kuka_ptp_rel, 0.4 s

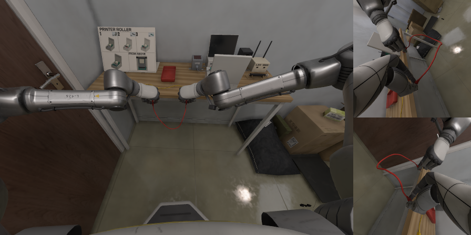R joints 89 61 -105 123 30 -29 28, 632 -83 900, 53 -8 -85, 14 99 0, 0, tips 17 39 134, 18 61 136, 7 48 68, -11 46 60. L joints 72 62 -80 123 51 -38 -1, 635 98 900, 50 5 -87, -10 100 0, 0, tips 17 -39 134, 18 -60 136, 7 -49 68, -11 -47 60. Torso joints 633. Base. Head -3 48. Camera 134 -4 1330, 67 -3 -75, -5 -100 0

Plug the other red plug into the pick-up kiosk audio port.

R: PTP_REL {A1 -0.29, A2 -0.06, A3 0.09, A4 -0.04, A5 -0.27, A6 -0.07, A7 0.06}
L: PTP_REL {A1 -0.17, A2 0.01, A3 0.02, A4 0.01, A5 -0.16, A6 0.03, A7 0.00}
L: GRIP(0.4)
SET_torso({t1 28.6})
